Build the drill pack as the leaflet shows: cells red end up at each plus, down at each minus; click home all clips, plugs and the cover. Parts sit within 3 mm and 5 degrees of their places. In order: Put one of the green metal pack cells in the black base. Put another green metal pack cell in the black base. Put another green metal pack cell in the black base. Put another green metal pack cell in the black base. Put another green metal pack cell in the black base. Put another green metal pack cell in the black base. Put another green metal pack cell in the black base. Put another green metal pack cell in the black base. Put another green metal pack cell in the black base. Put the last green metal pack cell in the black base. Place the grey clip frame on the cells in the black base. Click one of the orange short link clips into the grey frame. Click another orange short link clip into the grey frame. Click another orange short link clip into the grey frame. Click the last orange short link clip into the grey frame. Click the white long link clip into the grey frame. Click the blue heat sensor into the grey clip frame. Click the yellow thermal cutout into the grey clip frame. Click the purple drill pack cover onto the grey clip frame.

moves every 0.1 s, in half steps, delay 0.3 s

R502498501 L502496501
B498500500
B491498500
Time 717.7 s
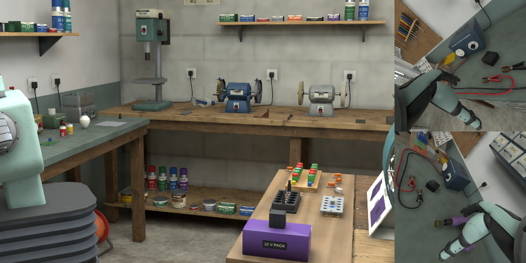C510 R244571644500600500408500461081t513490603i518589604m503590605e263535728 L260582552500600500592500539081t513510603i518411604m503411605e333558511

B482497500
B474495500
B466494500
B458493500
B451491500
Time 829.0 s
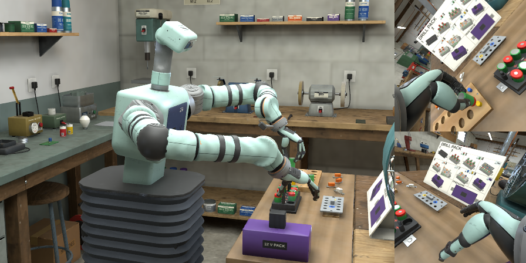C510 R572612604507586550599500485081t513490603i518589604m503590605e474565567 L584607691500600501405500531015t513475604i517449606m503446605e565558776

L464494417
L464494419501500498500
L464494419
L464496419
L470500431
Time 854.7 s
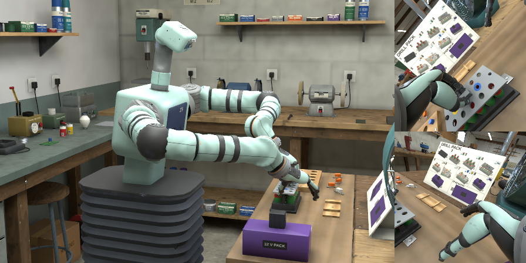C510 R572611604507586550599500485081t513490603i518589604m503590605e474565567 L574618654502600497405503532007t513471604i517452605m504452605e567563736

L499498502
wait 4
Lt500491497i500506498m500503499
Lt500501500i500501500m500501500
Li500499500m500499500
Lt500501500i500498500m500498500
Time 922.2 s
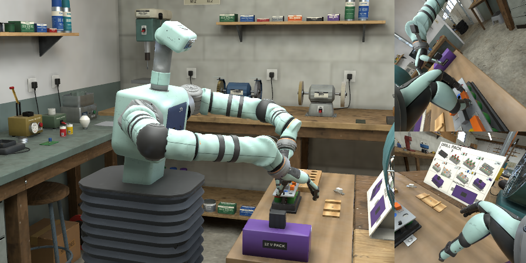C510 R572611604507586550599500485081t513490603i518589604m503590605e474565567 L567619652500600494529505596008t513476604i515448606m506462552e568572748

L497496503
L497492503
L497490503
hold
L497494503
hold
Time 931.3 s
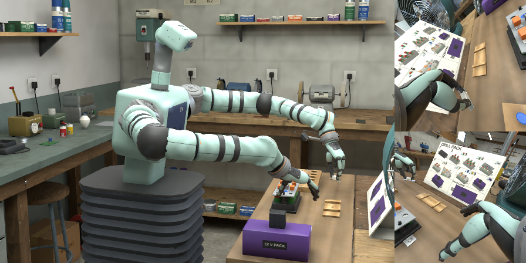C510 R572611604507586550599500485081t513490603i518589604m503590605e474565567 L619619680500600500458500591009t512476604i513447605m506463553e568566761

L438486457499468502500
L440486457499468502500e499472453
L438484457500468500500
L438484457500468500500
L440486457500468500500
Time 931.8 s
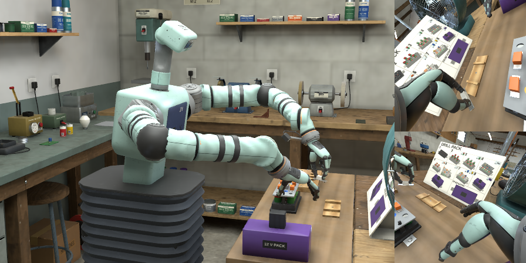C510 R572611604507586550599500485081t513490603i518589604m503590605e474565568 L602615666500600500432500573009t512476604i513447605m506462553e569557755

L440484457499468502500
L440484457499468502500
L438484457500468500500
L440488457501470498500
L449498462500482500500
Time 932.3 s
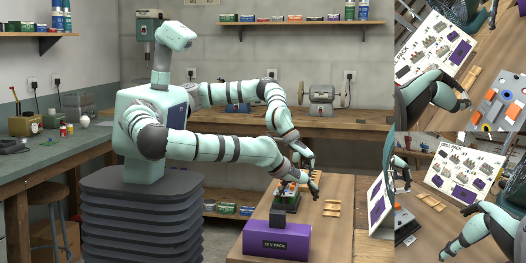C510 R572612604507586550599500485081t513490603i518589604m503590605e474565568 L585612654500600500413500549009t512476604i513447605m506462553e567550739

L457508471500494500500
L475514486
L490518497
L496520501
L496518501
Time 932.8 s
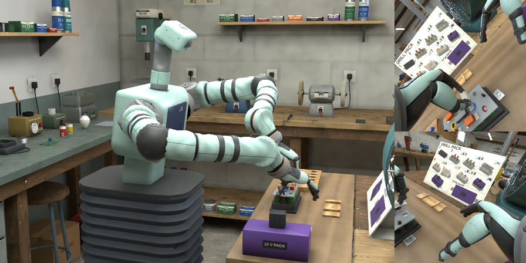C510 R572612604507586550599500485081t513490603i518589604m503590605e474565568 L571611642500600500405500530009t512476604i513447605m506462553e560546721

L496510501
Lt503483495i502515495
hold
hold
hold
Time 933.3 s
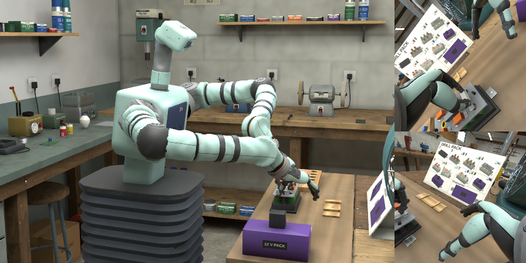C510 R572612604507586550599500485081t513490603i518589604m503590605e474565568 L570616641500600500405500530009t512476604i513447605m506462553e560549719

hold
L501498504
hold
hold
L499496502
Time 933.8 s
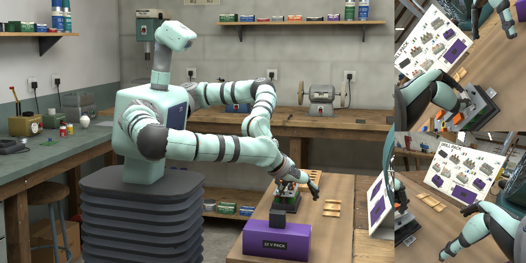C510 R572611604507586550599500485081t513490603i518589604m503590605e474565568 L570616641500600500405500530008t514475604i513446605m506462553e560549719

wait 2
L497498503498500499500
hold
L497498501498502499500
L497500501
hold
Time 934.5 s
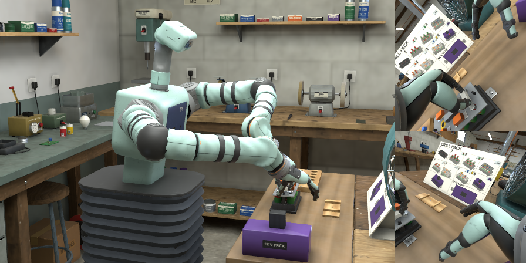C510 R572612604507586550599500485081t513490603i518589604m503590605e474565568 L570617641500600500405500530008t514475604i513446605m506462553e560550719

hold
Lt501484495
hold
hold
hold
L499498504
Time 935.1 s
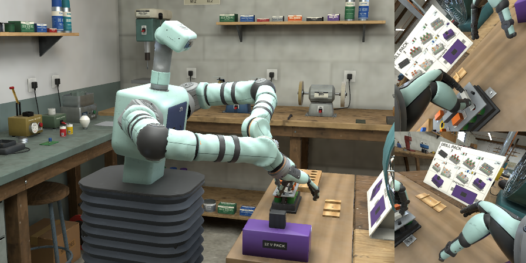C510 R572611604507586550599500485081t513490603i518589604m503590605e474565568 L570617641500600499405500531008t513475604i513446605m506462553e560550719

L499500504
L497502503
L497502503
L499502504
hold
hold
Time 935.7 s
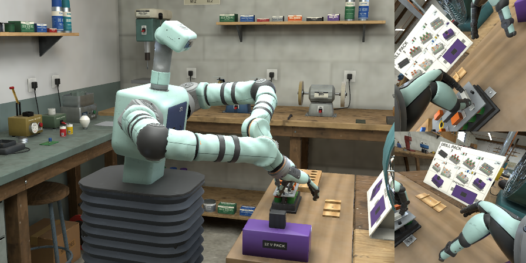C510 R572611604507586550599500485081t513490603i518589604m503590605e474565568 L570618641500600499405500531008t513475604i513446605m506462553e560550719

L499502502t501481493i503518493
L499504502t502477491i504522491
L499506504i504523490
L499508504t502477491
L499508504
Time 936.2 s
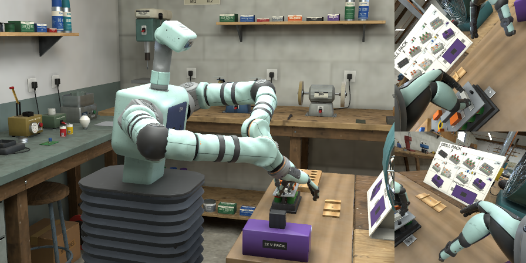C510 R572611604507586550599500485081t513490603i518589604m503590605e474565568 L570618641500600499405501531008t513475604i513447605m506462553e560551719

L499510504
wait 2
L499506504
L499502504
L499498504
L499494504
L499492504
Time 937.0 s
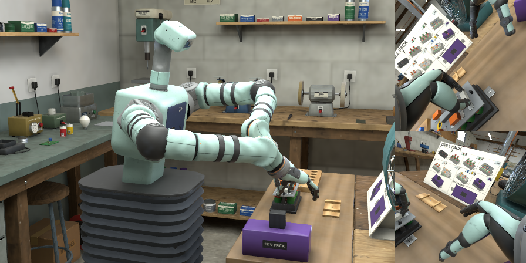C510 R572611604507586550599500485081t513490603i518589604m503590605e474565568 L569618641501600499405501531008t513475604i513447605m506462553e560551719

L499490504
L499490504
hold
hold
hold
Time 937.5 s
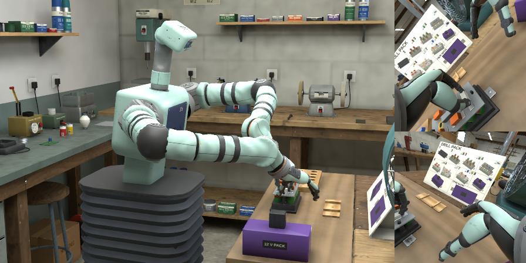C510 R572612604507586550599500485081t513490603i518589604m503590605e474565568 L570618641500600499405500531008t513475604i513447605m506462553e560550719

L497502503
L497506503
hold
L499498504
hold
hold
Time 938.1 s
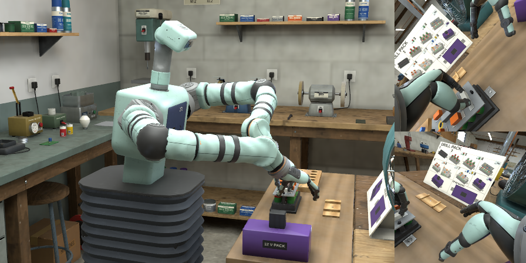C510 R572611604507586550599500485081t513490603i518589604m503590605e474565568 L569618641500600499405500531008t513475604i513447605m506462553e560551719

Lt501488496i502512496
Lt501500500i500501500
Lt500501500i500499500
Lt500502500i500499500
Lt500502500i500498500
Lt500502500i500498500
Lt500505500i500495500m500501504
Lt500504500i500496500m500501506
Lm500502506
Lt500501500m500500505
L499494502m500500504
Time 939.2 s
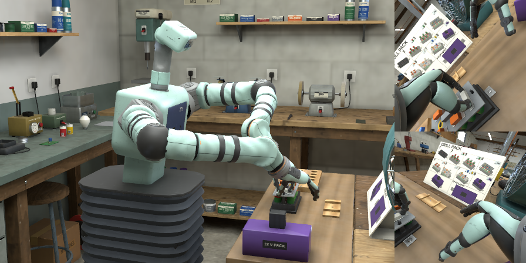C510 R572611604507586550599500485081t513490603i518589604m503590605e474565568 L570618641500600499405500531013t513478604i513443605m506462553e560551719

L499486502
L499474502
L499462502
L497464503m499500501
L497480503
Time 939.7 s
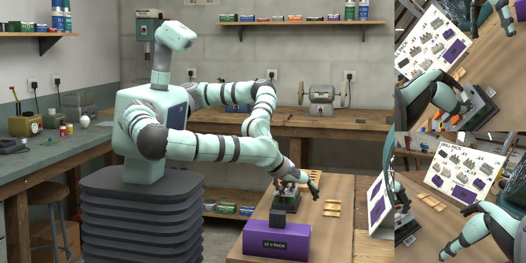C510 R572612604507586550599500485081t513490603i518589604m503590605e474565568 L570617641500600499405500531018t513482604i513439605m506464561e560550719

hold
hold
hold
L508492520
L519488538
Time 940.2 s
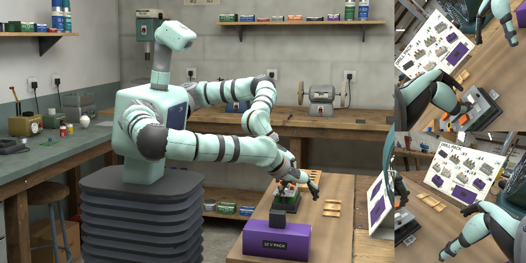C510 R572611604507586550599500485081t513490603i518589604m503590605e474565568 L570611641500600499405500531018t513482604i513439605m505464562e560547720

L532492557
L540500570
L545506576
L545508576
L543508575e513502570
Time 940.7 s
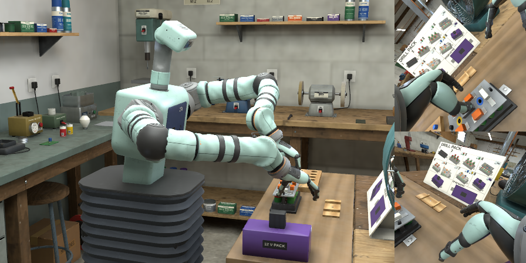C510 R572611604507586550599500485081t513490603i518589604m503590605e474565568 L575610650500600499405501531018t513482604i513439605m505464562e563546728

L542506577502498501500
L543506575
L543504573
L545506576
L543508575
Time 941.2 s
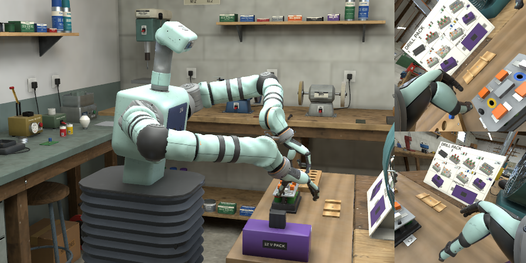C510 R572612604507586550599500485081t513490603i518589604m503590605e474565567 L588613671500600499405500530018t513482604i513439605m505464562e567546749

L533518559
L522528541
L513536523
L507538511
L501528504
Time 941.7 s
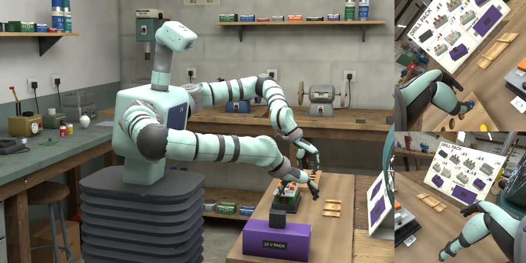C510 R572611604507586550599500485081t513490603i518589604m503590605e474565567 L599617689500600499405500530018t513482604i513439605m505464562e567549767

L497518501
L497514501
L497512501
L499506502
hold
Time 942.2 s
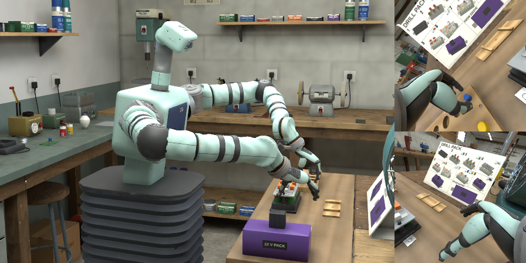C510 R572611604507586550599500485081t513490603i518589604m503590605e474565567 L600626691500600500405500530018t513482604i513439605m505464562e567555768

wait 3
L497498501t500498500i500503500
L497500501
Lt500492499i501508499m500499499
Lt500496500i500505500m500499500
Lt500496500i500505500
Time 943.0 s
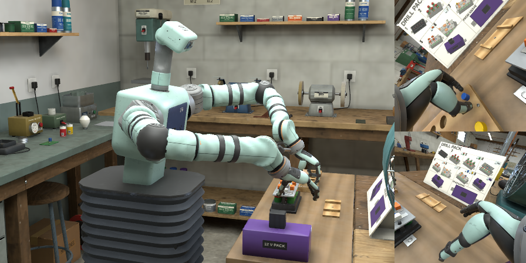C510 R572611604507586550599500485081t513490603i518589604m503590605e474565567 L600627691500600500405500530017t513481604i513440606m505464562e567556768

Lt500498500i500504500
Lt500497500i500505500
Li500505500
Lt499497500i500505500
Lt500497501i500500499
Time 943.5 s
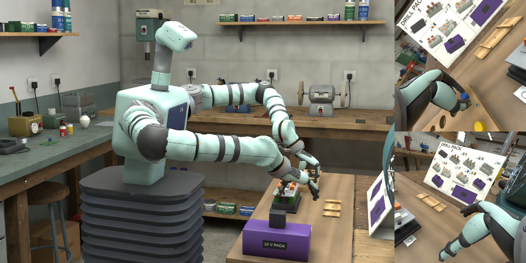C510 R572611604507586550599500485081t513490603i518589604m503590605e474565567 L600628691500600500405500530008t513476604i513448605m505463562e567557768

Lt500498500i500500499
Lt500495499i501508498
L499498504t501490496i502514496m500500497
Lt501485494i503518493
Li503517493
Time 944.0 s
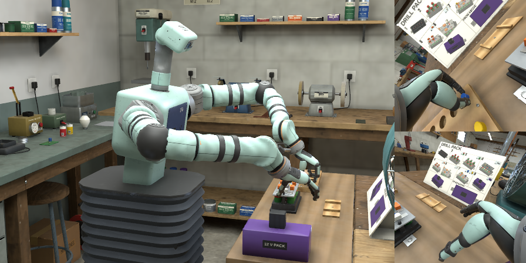C510 R572611604507586550599500485081t513490603i518589604m503590605e474565567 L600628691500600500405500530005t513473605i513449605m505463562e567557768

Lt501485495i503517493m500500497
hold
hold
L497490503m500500497
L497484501
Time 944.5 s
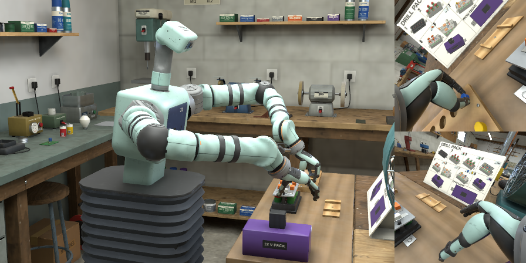C510 R572612604507586550599500485081t513490603i518589604m503590605e474565567 L600628691500600500405500530003t513472604i513452605m505463559e567557768

L497478501
L497472501t502485495m500500498
L497468501e497478497
L497466501
L494454494i503516494m500500498
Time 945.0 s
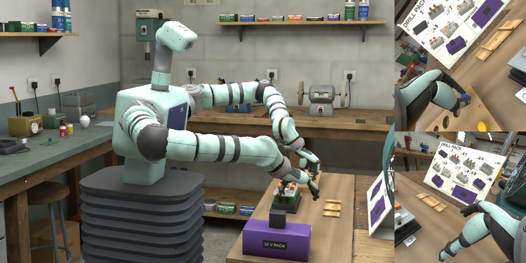C510 R572611604507586550599500485081t513490603i518589604m503590605e474565567 L600625691500600500405500530003t513472604i513452605m505463555e567555768

L486446485
L475446467
L463454446
L455472437
L454490434t505485495i499516493
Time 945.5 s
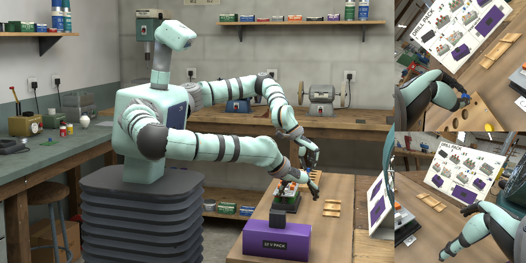C510 R572611604507586550599500485081t513490603i518589604m503590605e474565568 L598613688500600499405500530002t512472604i517453606m505462553e566548768

L453496432
L453496432
L455496433500500500500e492492422
L452496434
L452496434t503484494i503515494
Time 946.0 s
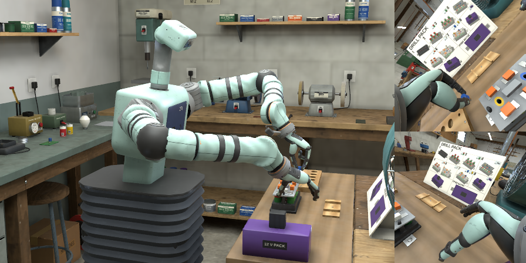C510 R572612604507586550599500485081t513490603i518589604m503590605e474565568 L586609670500600500405500530002t513472604i514453606m505462553e567544751

L454496434
L462502448
L472510463i499516493
L485512482
L495512496
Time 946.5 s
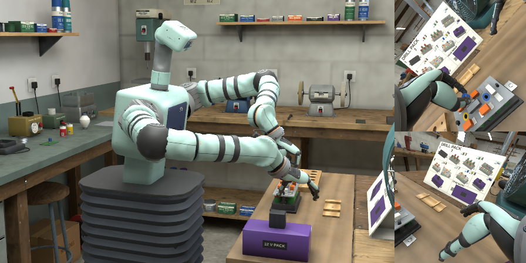C510 R572611604507586550599500485081t513490603i518589604m503590605e474565568 L574609650500600500405500530002t514472604i518453606m505462553e563543731

L497512501
L497512501
L497506501
L497500501
hold
